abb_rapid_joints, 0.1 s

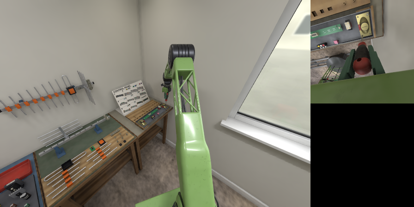R joints 14 45 83 0 51 -49, 944 -228 160, 0 0 -100, 57 -82 0, 32. Torso joints 615. Base. Camera 25 170 760, 79 -23 -56, -28 -96 0
MoveAbsJ [14.4,45.4,83.2,0.0,51.3,-49.2], vmax, fine, tool0;
g_MoveTo 32.1;
Set_torso [614.8];
Set_base [0.0,0.0,0.0];

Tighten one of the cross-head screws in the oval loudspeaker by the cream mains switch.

MoveAbsJ [14.4,45.6,83.3,0.0,51.0,-49.2], vmax, fine, tool0;
g_MoveTo 0.5;
